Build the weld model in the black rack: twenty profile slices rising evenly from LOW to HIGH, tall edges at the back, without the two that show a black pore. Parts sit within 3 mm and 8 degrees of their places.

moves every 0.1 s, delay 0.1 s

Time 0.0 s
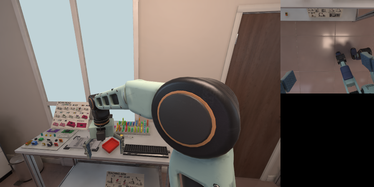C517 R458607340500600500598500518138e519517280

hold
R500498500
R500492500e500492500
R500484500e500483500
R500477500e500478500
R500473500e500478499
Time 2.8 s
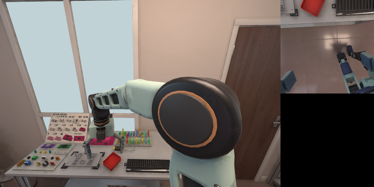C517 R458606340500600500598500518138e517517282

B540534476
B542535475
B542535475
B540534476
B538533477
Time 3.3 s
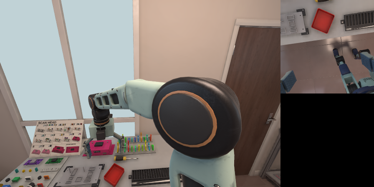C517 R458606340500600500598500518138e517517282

B534531479
B531528481
B527524483
B523519486
B518515490
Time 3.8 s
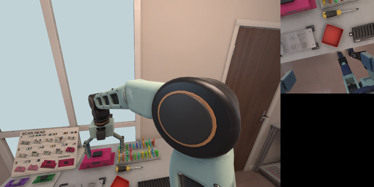C517 R458606340500600500598500518138e519517280

B511510493
B505505496
hold
hold
hold
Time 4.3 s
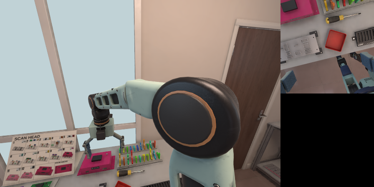C517 R458606340500600500598500518138e519517280

hold
R500501501500501500460
R503503505500503500460
R507506510500506500460
R512510516500510500460
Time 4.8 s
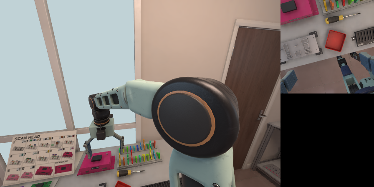C517 R459607341500600500599500515121e519517281

R515513520500514500460
R516514522500515500460
R516514523500515500460
R516514522500514500467
R517515521501515500500
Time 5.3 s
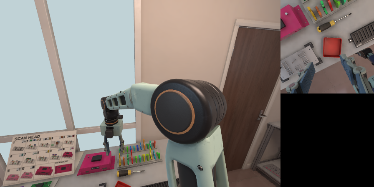C517 R467614353500600499599500489047e519519288

R516516521501515500500
R516516521500514500500
R516515522500514500500
R517514522501515500500
R517514521501515500500
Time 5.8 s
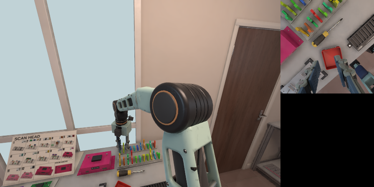C517 R476623364500600499592500462036e520522296

R516513520500514500500
R513511517500511500500
R509508511501508500500
R505504506
hold
